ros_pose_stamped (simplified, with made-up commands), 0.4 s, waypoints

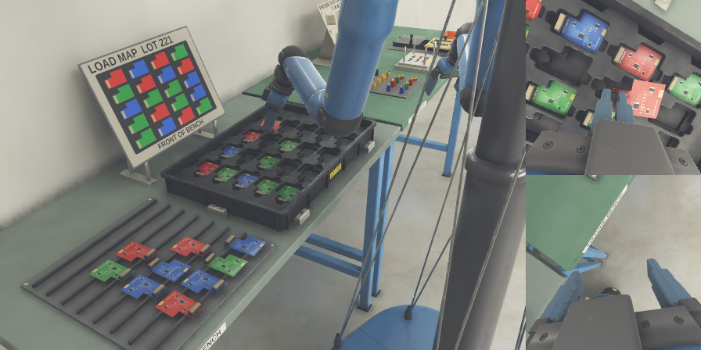R 341 -474 114, 39 -20 -90, -45 -89 0, 94. L 551 103 95, 28 20 -94, 59 -81 1, 10. Base. Camera -524 932 729, 69 -51 -51, -62 -79 -4
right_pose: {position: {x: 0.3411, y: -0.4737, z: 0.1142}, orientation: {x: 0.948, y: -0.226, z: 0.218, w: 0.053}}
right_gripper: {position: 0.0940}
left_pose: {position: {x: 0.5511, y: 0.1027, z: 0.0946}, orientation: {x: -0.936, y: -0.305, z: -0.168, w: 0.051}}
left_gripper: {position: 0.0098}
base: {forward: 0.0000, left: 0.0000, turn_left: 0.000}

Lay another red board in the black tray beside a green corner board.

left_pose: {position: {x: 0.5832, y: 0.0273, z: 0.0748}, orientation: {x: -0.965, y: -0.186, z: -0.181, w: 0.027}}
left_gripper: {position: 0.0000}
